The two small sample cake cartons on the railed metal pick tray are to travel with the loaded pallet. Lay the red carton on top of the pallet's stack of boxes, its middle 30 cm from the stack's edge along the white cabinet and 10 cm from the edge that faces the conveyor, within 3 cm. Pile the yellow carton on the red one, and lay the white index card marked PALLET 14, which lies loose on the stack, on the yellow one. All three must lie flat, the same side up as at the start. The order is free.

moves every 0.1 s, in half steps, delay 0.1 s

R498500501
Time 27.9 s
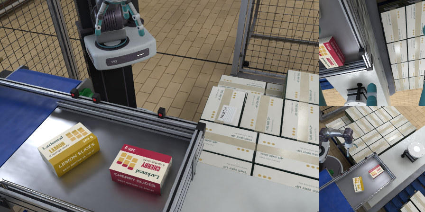C541 R470593443500600501592500540119t500431623i559534623m441534623e456562491

Rt500497499i503502499m497502499
Rt500487494i511506494m489506494
Rt500476485i521512485m479512485
Rt500472479i524514479m476514479
Rt500479481i520511480m480511480
hold
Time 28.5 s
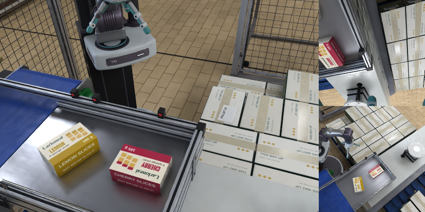C541 R470593443500600501592500540119t500406607i580546608m420546608e456562491

hold
hold
hold
R498494501e500496500
R498482501e500484500
R498472499e500472500
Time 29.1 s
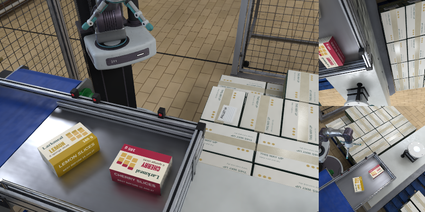C541 R470592443500600501592500540119t500400600i586550601m414550601e456562491

R498474499e500472500
R496486499e500484500
hold
hold
hold
hold
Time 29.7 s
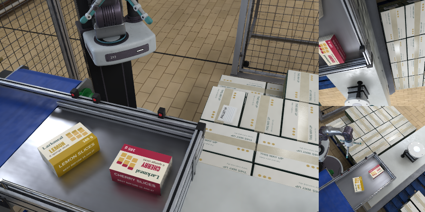C541 R470588443500600501592500540119t500400600i586550601m414550601e456557491

R504508478491528496500
R508516454481558491500
R510520444478570487500
R509520442477570483500
R509520442478568481500
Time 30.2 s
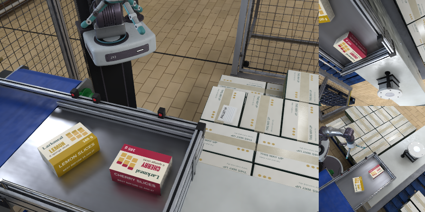C541 R472591433503599488600497502119t500400600i587550601m413550601e456557491

R507520442478568479500
R507520442479568475500
R507520442480568472500
R507520442482566470500
R507520442481564466500
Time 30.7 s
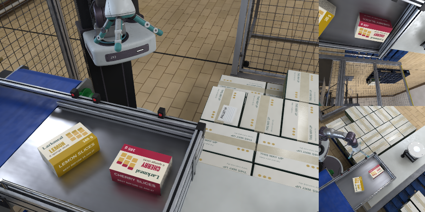C541 R475597417509594466580473446119t500400600i587550601m413550601e455558490

R507522442482564463500
R507522442483562461500i501501498m499501498
R507522442483560459500
R507520442484560455500
R505520443483558453500t500499499
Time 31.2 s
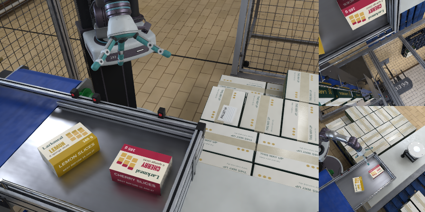C541 R477603401513583446526445421119t500400601i586550602m414550602e455559488

R505522443485554452500
R505522443487552450500
R505522441485552446500
R505522441485550444500
R505522441486546442500
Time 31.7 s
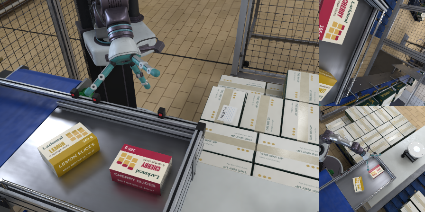C541 R479609385517568429460439432119t500399600i586550602m414550602e456563482

R503522441486544440500
R503522441486542440500
R503522441487538437500
R503522441487536435500
R503522441486534433500
